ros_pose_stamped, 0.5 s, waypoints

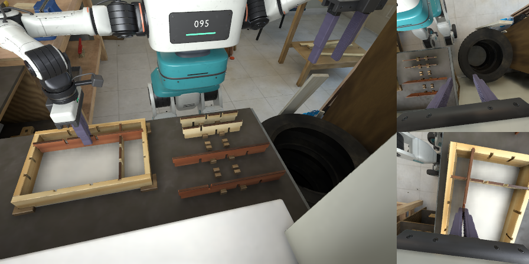R 342 -399 56, 0 0 -100, 100 -3 0, 5. L 403 271 298, 1 0 -100, -1 100 0, 63. Base. Camera 823 -205 576, -63 21 -75, 26 96 5
right_pose: {position: {x: 0.3420, y: -0.3993, z: 0.0560}, orientation: {x: -0.717, y: -0.697, z: 0.000, w: 0.000}}
right_gripper: {position: 0.0053}
left_pose: {position: {x: 0.4034, y: 0.2713, z: 0.2984}, orientation: {x: -0.003, y: 1.000, z: -0.002, w: 0.003}}
left_gripper: {position: 0.0629}
base: {forward: 0.0000, left: 0.0000, turn_left: 0.000}

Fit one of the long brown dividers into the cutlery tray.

right_pose: {position: {x: 0.3420, y: -0.3994, z: 0.0432}, orientation: {x: -0.717, y: -0.697, z: 0.000, w: 0.000}}
right_gripper: {position: 0.0003}
left_pose: {position: {x: 0.4032, y: 0.2712, z: 0.2984}, orientation: {x: -0.003, y: 1.000, z: -0.002, w: 0.003}}
base: {forward: -0.0001, left: 0.0000, turn_left: 0.000}
